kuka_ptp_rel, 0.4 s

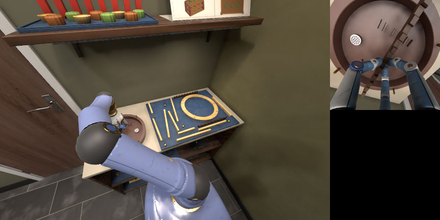R joints -68 47 -57 90 42 67 -82, 490 264 926, -1 0 -100, 9 100 0, 11, tips 0 -16 146, 11 7 145, -11 7 145. Torso joints 504. Base. Camera 15 124 1529, 65 -23 -73, -33 -94 0

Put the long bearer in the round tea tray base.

PTP_REL {A1 0.71, A2 2.81, A3 1.44, A4 1.49, A5 2.85, A6 -3.22, A7 -1.90}
GRIP(0.0)
